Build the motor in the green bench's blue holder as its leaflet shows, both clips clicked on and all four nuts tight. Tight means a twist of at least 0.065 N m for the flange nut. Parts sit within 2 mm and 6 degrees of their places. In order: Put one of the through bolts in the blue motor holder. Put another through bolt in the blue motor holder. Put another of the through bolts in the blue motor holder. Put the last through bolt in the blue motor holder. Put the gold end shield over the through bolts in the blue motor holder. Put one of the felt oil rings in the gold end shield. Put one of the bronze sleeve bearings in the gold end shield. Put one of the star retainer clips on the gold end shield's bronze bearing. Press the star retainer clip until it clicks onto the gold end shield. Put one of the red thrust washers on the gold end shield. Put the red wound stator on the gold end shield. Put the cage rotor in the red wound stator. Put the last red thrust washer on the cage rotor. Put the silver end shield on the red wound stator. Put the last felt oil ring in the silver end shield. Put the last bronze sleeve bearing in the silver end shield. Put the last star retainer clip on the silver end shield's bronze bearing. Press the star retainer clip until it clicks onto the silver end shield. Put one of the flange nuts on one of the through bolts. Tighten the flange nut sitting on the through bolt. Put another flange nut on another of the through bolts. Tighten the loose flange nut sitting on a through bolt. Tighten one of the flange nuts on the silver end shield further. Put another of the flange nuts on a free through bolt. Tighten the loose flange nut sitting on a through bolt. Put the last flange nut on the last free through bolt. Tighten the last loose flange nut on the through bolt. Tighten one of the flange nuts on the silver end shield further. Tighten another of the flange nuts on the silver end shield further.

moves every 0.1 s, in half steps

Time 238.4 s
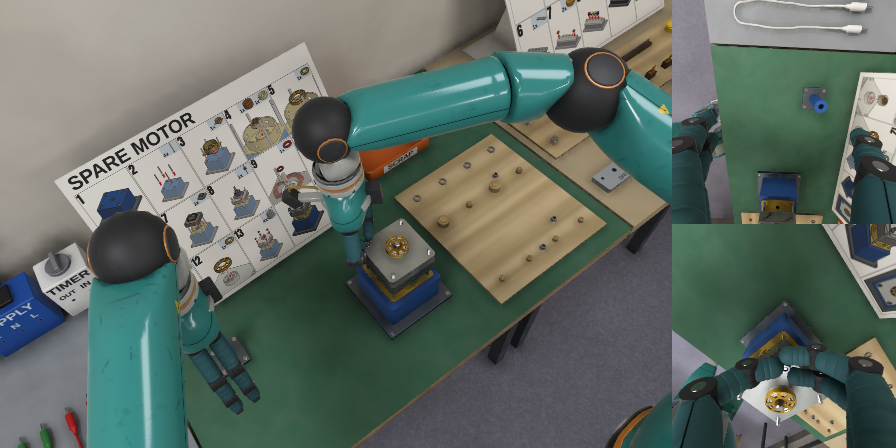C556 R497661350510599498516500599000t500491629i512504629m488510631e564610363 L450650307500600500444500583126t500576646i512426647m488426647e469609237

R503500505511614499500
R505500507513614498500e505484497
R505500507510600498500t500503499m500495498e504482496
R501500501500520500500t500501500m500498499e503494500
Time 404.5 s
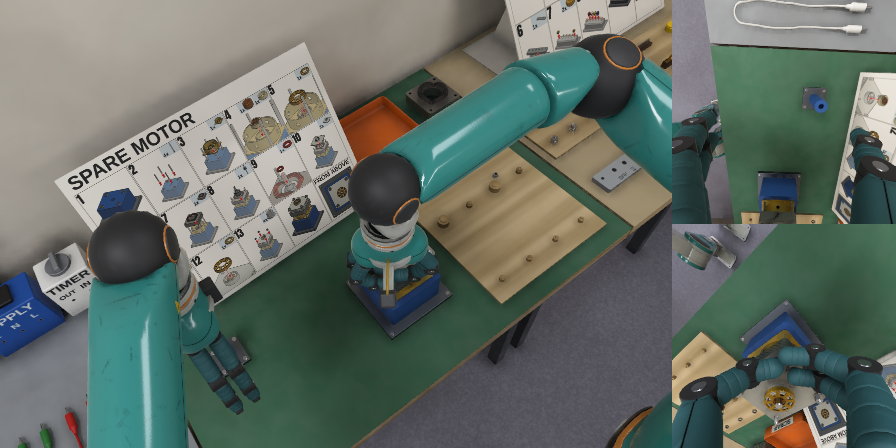C556 R507661335502599510401501514000t500491629i512504628m488510631e569609368 L450650307500600500444500583126t500576646i512426647m488426647e469609237

R495500503502614513500
R495500506501614511500e503484494
R496500504502598510500t500503498m500494497
R499500501500518503500t500501500m500498499
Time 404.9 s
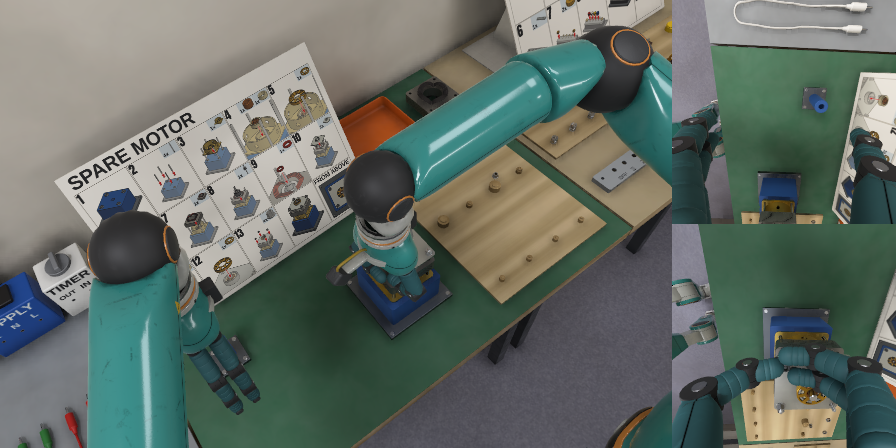C556 R506661335502599510442493581000t500491629i512504628m488510632e569606366 L450650307500600500444500583126t500576646i512426647m488426647e469609237

R503500497498434493500t500499500i500501500m500501500
R505500497498394490500t500498500i500502500m500502500e502510507
R505502497498384487500t500496500i500504500m500504500
R507500498498384487500m500503500
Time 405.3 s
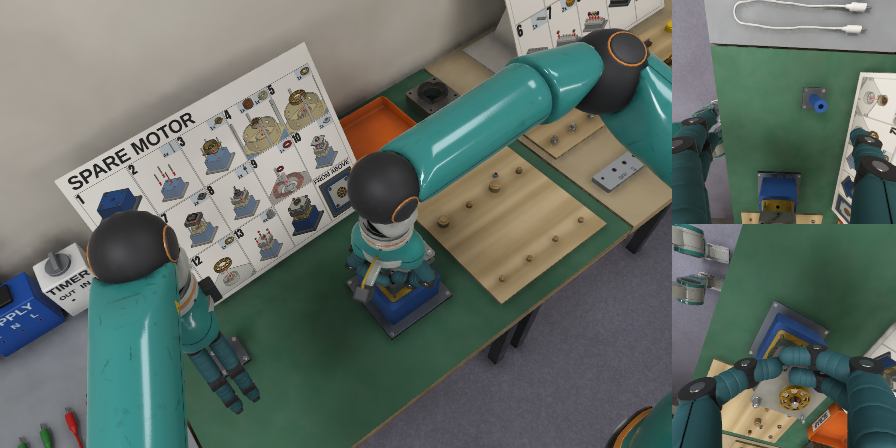C556 R507661335502599510404499530002t500489629i512505628m488512632e569608368 L450650308500600500444500583126t500576646i512426647m488426647e469609237

R506500500498386487500i500504500m500501500
R506498503499386489500i500504501e500512506
R506500500498384487500i500504502m500499499
R506500503498384487500e500512506
